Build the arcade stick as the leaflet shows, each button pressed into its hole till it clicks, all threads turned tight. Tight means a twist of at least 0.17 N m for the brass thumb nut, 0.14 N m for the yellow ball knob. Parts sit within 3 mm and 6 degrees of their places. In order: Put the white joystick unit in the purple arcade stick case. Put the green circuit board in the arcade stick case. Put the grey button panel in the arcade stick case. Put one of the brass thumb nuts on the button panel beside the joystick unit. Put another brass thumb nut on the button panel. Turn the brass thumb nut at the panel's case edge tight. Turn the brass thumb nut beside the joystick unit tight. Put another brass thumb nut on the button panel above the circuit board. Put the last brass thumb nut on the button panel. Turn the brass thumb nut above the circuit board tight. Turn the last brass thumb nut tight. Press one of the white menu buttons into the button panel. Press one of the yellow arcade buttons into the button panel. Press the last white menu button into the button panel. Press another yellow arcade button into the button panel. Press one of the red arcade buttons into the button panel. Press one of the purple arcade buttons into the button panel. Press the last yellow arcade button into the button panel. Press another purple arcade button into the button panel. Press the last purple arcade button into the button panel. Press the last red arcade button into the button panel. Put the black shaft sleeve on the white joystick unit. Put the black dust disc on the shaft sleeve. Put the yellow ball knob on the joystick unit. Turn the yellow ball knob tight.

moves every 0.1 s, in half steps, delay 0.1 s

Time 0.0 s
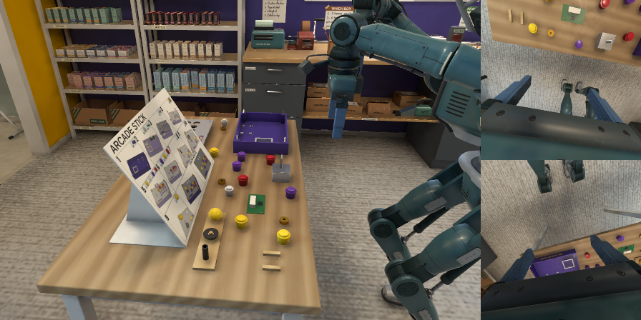C529 R590567521500600500485500401110e631526582 L555576436499600499514501599110e615537392

hold
B503501502
B511502508
B522505516
B533508524
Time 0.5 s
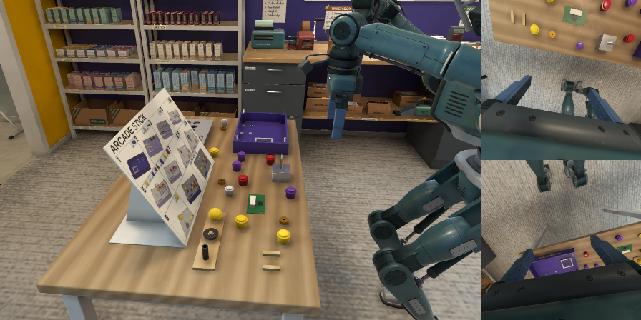C529 R585567518500600500488500401110e624526580 L553575433499600499512501599110e613537390

B543511530
B551513536
B557514540
B561516544
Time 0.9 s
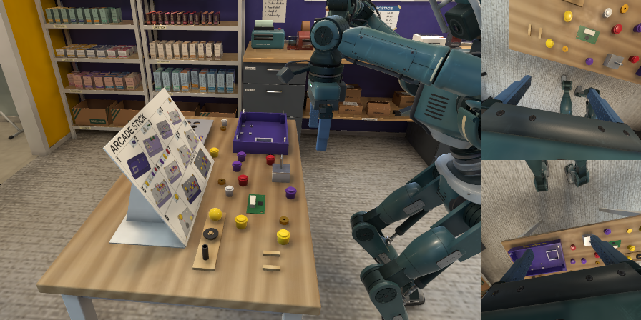C529 R561567505500600500498500400110e594526570 L538576416499600499502501600110e602537380

B564517546
B565517547
B563517546
B560516543
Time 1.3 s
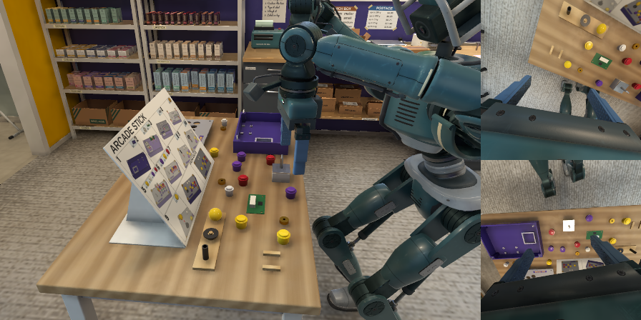C529 R532567483500600500512500401110e555526552 L521576392500600499488501599110e590537365

B555514539
B548512535
B540510529
B531507522
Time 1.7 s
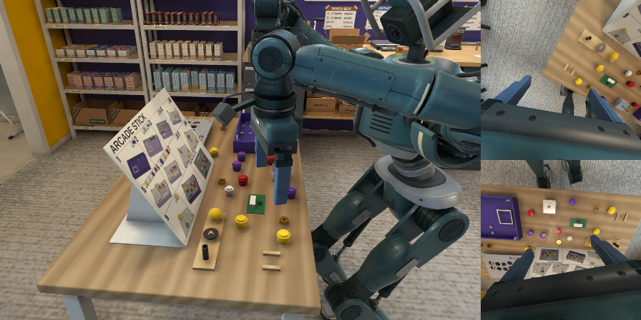C529 R512567463500600500523500403110e528526535 L511576371500600499477501597110e582537352

B520505514
B509502507
hold
hold
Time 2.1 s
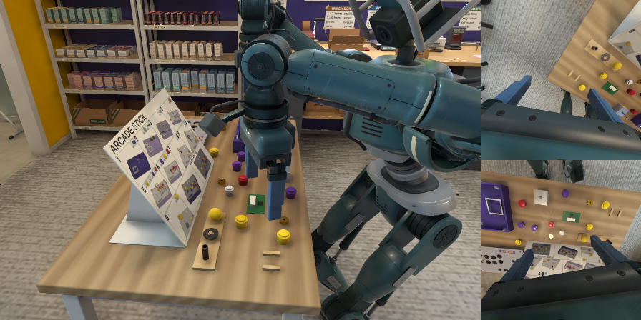C529 R507567457500600500525500403110e521526530 L509576366500600499474501597110e581537349

hold
hold
hold
hold
R508514506500502500464
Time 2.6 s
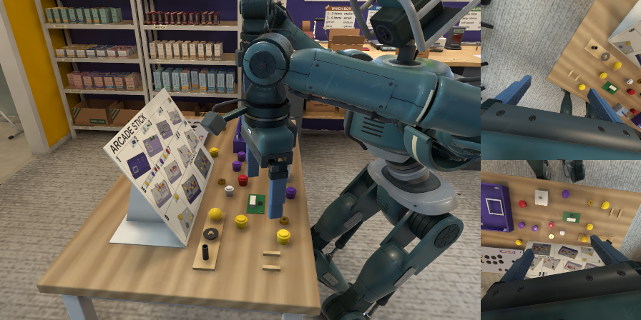C529 R507567458500600500525500403110e521526530 L509576366500600499475501597110e581537349

R514532514500506500500
R523552523500510500500
R531566529500512500500
R537576534500514500500e498518542
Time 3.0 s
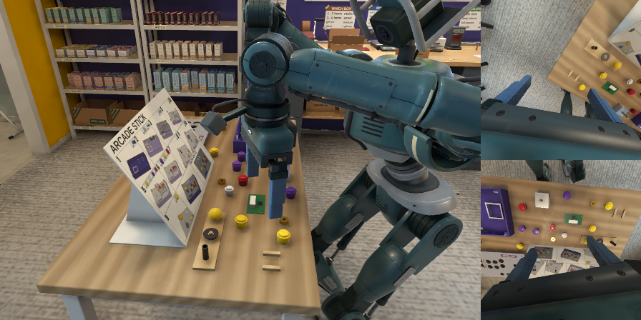C529 R511575461500600500520500402087e520529536 L509576366500600499475501597110e581537349

R538582535500514500500e499518540
R540582534500516500500e499520537
R540582534498516499500e497522533
R538580535498514499500
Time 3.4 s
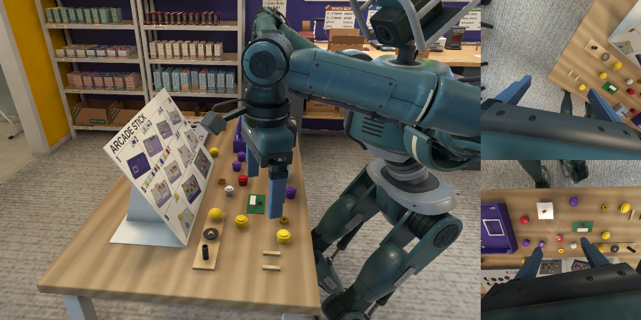C529 R519593469499600500509500400074e520533544 L509576366500600499475501597110e581537349

R538580535501514498500
R538578535501514498500
R535572530500514500500
R527554524500510500500
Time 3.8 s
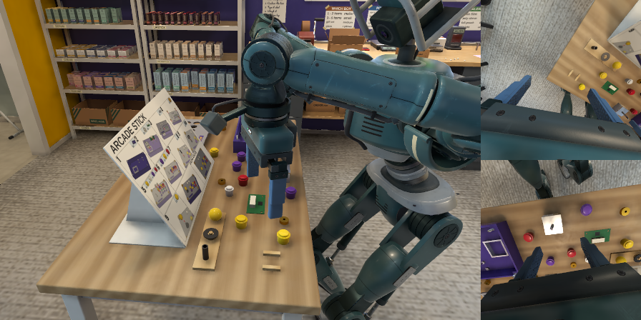C529 R528610476500600500498500400074e518539549 L509576366500600499475501597110e581537349

R518536516500506500500e499508507
R510520510500504500500
R505508504
hold
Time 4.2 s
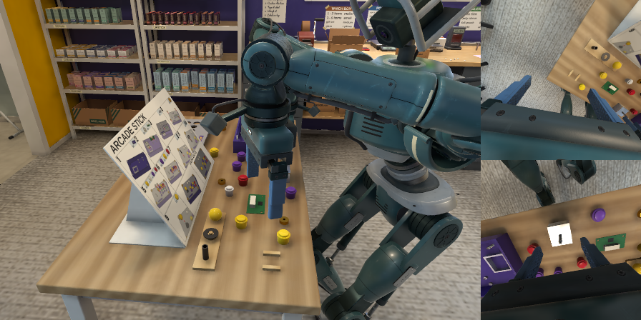C529 R531617479500600500493500400074e518540550 L509576366500600499475501597110e581537349

hold
hold
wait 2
R498514499500502500500
R497526500500504500500
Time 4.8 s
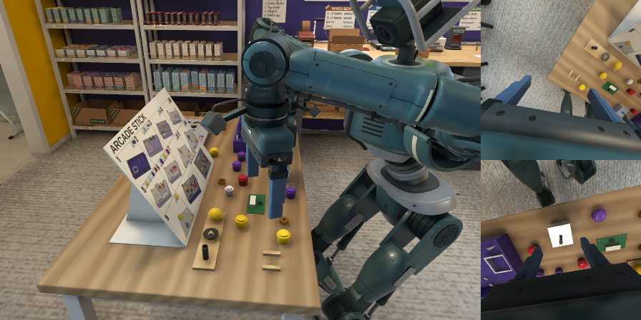C529 R531618479500600500493500400074e518541549 L509576366500600499475501597110e581537349

R499532502
R500534500
R501536498
R500534500
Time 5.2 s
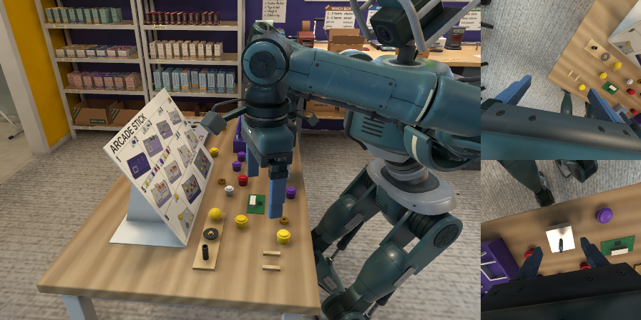C529 R531625479500600500492500400074e516544548 L509576366500600499475501597110e581537349

R500534500
R500534500e493510487
R500532500
R500528500
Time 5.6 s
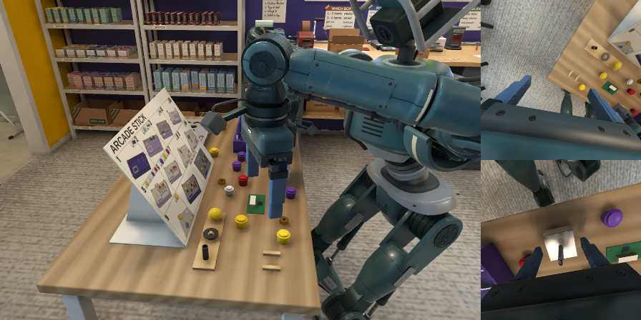C529 R531633479500600500492500400074e514547545 L509576366500600499475501597110e581537349

R500518500
hold
hold
R500498500500500500460
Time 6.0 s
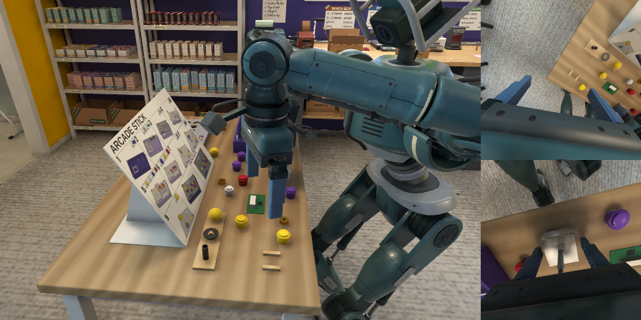C529 R531635479500600500492500400074e513549545 L509576366500600499475501597110e581537349

R500498500500500500460
R500500500500500500460
R500500500500500500460
R500500500500500500490
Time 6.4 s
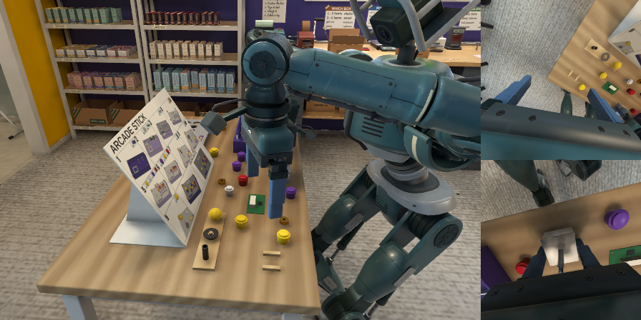C529 R531635479500600500492500400056e513549545 L509576366500600499475501597110e581537349

R500500500500500500490
R500500500500500500490
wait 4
R500482500
R499462504
R495442522
R491434544
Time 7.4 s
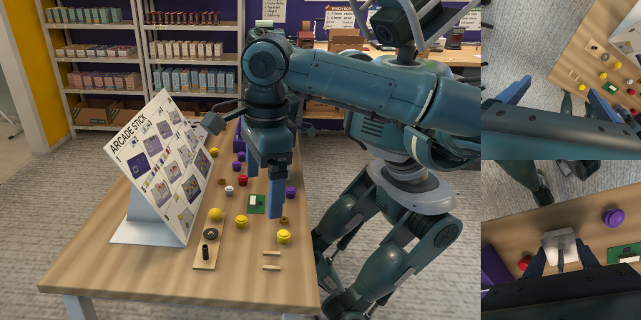C529 R531630480500600500492500400056e516545549 L509576366500600499475501597110e581537349

R487444569
R485460587e564506604
R482474598e574520609
R481484602503502500500
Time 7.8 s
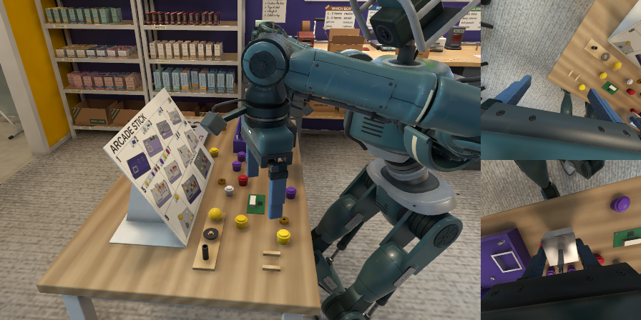C529 R528619496500600499492499400056e529546572 L509576366500600499475501597110e581537349

R481492602
R481498602
R480500604
R481504602
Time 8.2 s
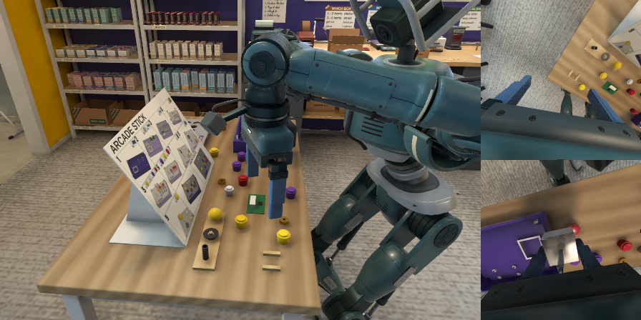C529 R524617517500600499491499400056e549560591 L509576366500600499475501597110e581537349

R482516590
R486530573
R491538544
R498536516
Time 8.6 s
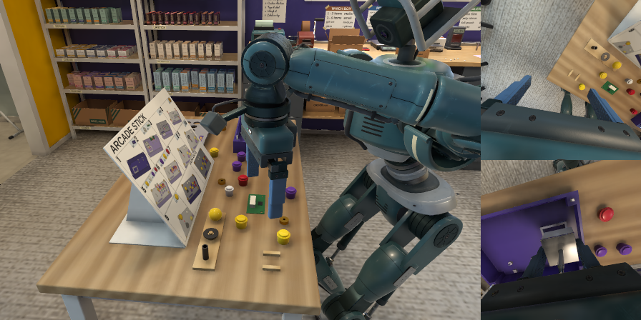C529 R521622535500600499491499400056e563572597 L509576366500600499475501597110e581537349

R499524502
R500512500
hold
R500500500
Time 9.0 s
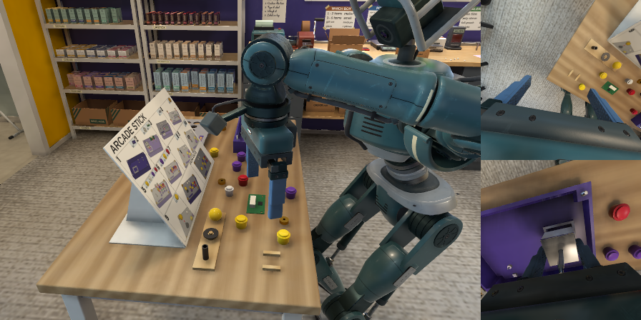C529 R520626536500600500491500400056e563572597 L509576366500600499475501597110e581537349

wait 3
R501502498
R501506498499500502500
R502508497
R502510497
